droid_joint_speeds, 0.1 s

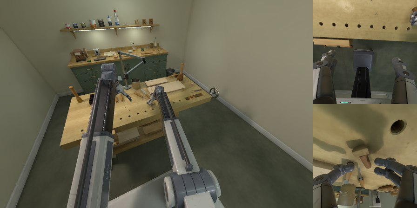R joints 15 85 269 20 -64 -143, 818 -300 23, 43 20 -88, -53 85 -6, 42, tips 0 -31 131, 12 27 130, -12 27 130. L joints -17 109 230 0 -109 107, 639 -11 271, 0 0 -100, 0 -100 0, 126, tips 0 75 145, 12 -74 147, -12 -74 147. Torso joints 715. Camera 38 -33 771, 67 -28 -69, -39 -92 0

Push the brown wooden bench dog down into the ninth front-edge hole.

[0.01, -0.04, 0.007, 0.01, 0.04, -0.02, 0.73, 0.000, -0.012, 0.005, 0.000, 0.044, 0.005, 0.000, 0.034, 0.005, 0.00, 0.00, 0.000, 0.00, 0.00, 0.00, 0.00, 0.000, 0.000, 0.000, 0.000, 0.000, 0.000, 0.000, 0.000, 0.000, 0.000]
